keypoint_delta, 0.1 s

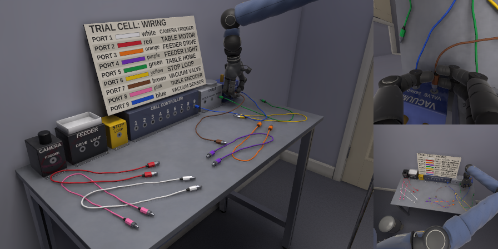R 244 459 1366, 17 97 19, -66 25 -71, 5, tips 0 -15 158, 15 9 161, -15 15 161. Camera 505, 0 41 91, 100 0 0

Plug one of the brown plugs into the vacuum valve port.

R498503503500501495506498501t500511495i500489493m500489494
